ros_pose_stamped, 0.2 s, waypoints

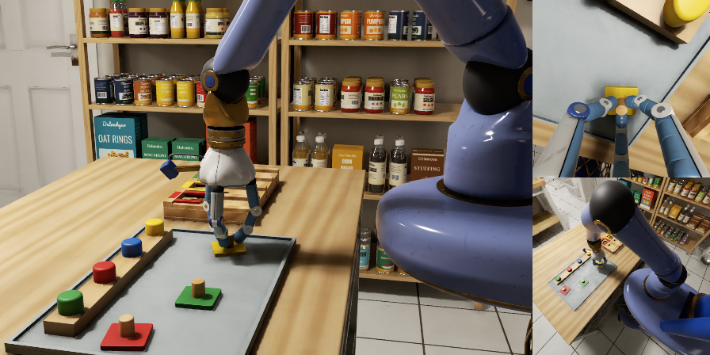R 466 57 35, 0 0 -100, -10 -99 0, 15, tips 0 -15 147, 13 7 148, -15 9 147. Base. Camera 227 916 384, 19 -94 -27, -98 -20 0
pose: {position: {x: 0.4658, y: 0.0566, z: 0.0352}, orientation: {x: -0.999, y: 0.051, z: -0.001, w: 0.002}}
gripper: {position: 0.0150}
thumb: {thumb_x: 0.0000, thumb_y: -0.0146, thumb_z: 0.1474}
index: {index_x: 0.0130, index_y: 0.0074, index_z: 0.1477}
middle: {middle_x: -0.0146, middle_y: 0.0087, middle_z: 0.1474}
base: {forward: 0.0000, left: 0.0000, turn_left: 0.000}

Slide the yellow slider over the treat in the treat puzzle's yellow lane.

pose: {position: {x: 0.4659, y: 0.0567, z: 0.0440}, orientation: {x: -0.999, y: 0.051, z: -0.001, w: 0.002}}
gripper: {position: 0.0000}
thumb: {thumb_x: 0.0000, thumb_y: -0.0057, thumb_z: 0.1429}
index: {index_x: 0.0016, index_y: 0.0010, index_z: 0.1407}
middle: {middle_x: -0.0036, middle_y: 0.0022, middle_z: 0.1409}
